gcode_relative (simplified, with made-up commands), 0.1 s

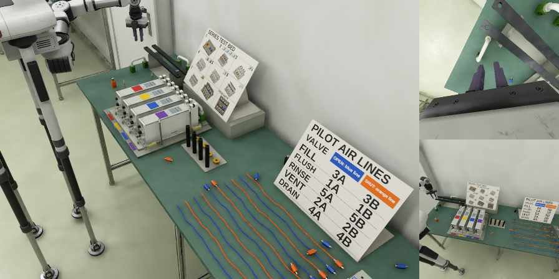R 720 235 198, 0 -1 -100, 74 -68 1, 22. Base. Camera -17 -1616 1082, 42 64 -64, 84 -55 1

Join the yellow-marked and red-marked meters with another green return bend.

G91 G1 X-2.3 Y2.7 Z-2.9 A0.0 B0.0 C-5.1 S33.7
